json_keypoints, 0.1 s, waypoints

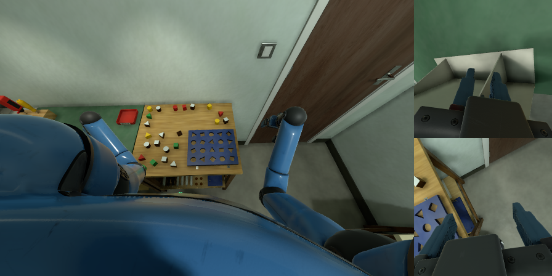R 586 -215 1030, 43 0 -90, 0 -100 0, 94. L 304 713 943, -11 44 -89, -22 -89 -41, 28. Base. Camera 95 17 1636, 48 13 -87, 25 -97 0
{"right": {"points": [534.1, -214.1, 1137.9, 586.2, -157.6, 1029.5, 586.0, -271.6, 1029.9]}, "left": {"points": [317.5, 660.9, 1049.7, 299.0, 691.8, 932.7, 309.7, 734.8, 952.5]}, "base": [0.0, 0.0, 0.000]}

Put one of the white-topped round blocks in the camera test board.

{"right": {"points": [534.0, -214.2, 1137.6, 586.1, -157.7, 1029.2, 585.9, -271.7, 1029.7]}, "left": {"points": [316.4, 661.6, 1049.5, 298.9, 692.0, 932.2, 309.5, 735.1, 951.8]}, "base": [-0.4, 1.2, 0.002]}
